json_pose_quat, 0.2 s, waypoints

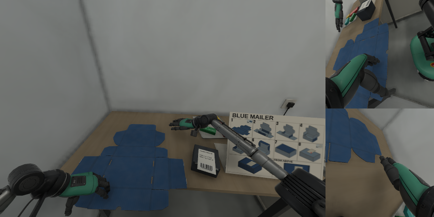R 659 -191 812, 18 -2 -98, 71 70 11, 28, tips 55 104 75, 27 143 97, 5 150 107, -17 145 97, -40 123 85. L 357 232 798, -6 15 -99, -43 89 17, 96, tips 15 9 124, 21 -102 125, 4 -104 125, -12 -106 122, -28 -103 103. Base. Camera 165 -9 1290, 86 -9 -50, -9 -100 2
{"right": {"position": [0.659, -0.191, 0.812], "rotation": [0.087, 0.388, 0.917, 0.026], "gripper": 0.028, "thumb": [0.055, 0.104, 0.075], "index": [0.027, 0.143, 0.097], "middle": [0.005, 0.150, 0.107], "ring": [-0.017, 0.145, 0.097], "little": [-0.040, 0.123, 0.085]}, "left": {"position": [0.357, 0.232, 0.798], "rotation": [0.015, 0.222, -0.972, -0.082], "gripper": 0.096, "thumb": [0.015, 0.009, 0.124], "index": [0.021, -0.102, 0.125], "middle": [0.004, -0.104, 0.125], "ring": [-0.012, -0.106, 0.122], "little": [-0.028, -0.103, 0.103]}, "base": [0.000, 0.000, 0.000]}

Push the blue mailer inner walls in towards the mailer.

{"right": {"position": [0.684, -0.192, 0.813], "rotation": [0.104, 0.343, 0.933, 0.031], "middle": [0.005, 0.153, 0.102]}, "left": {"position": [0.340, 0.220, 0.795], "rotation": [0.015, 0.170, -0.982, -0.084], "gripper": 0.092, "thumb": [0.015, 0.010, 0.124], "index": [0.021, -0.103, 0.125], "middle": [0.004, -0.103, 0.125], "ring": [-0.012, -0.104, 0.122], "little": [-0.028, -0.102, 0.104]}}
